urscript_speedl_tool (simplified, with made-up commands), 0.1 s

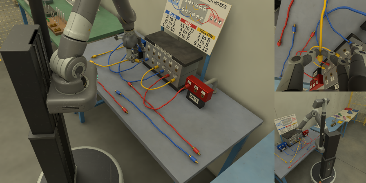R 21 833 1224, 17 99 1, 38 -8 92, 3, tips 0 -14 175, 30 101 174, 0 12 176, -30 98 176. Base. Camera 1026, 3 67 74, 100 -5 0

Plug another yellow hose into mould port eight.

speedl(in_tool([-0.108, 0.019, 0.058, -0.16, 0.05, -0.63]), a=5)
rq_move(255)
set_thumb([0.000, 0.000, 0.000])
set_index([0.000, 0.000, 0.000])
set_middle([0.000, 0.000, 0.000])
set_ring([0.000, 0.000, 0.000])
set_base([0.000, 0.000, 0.00])
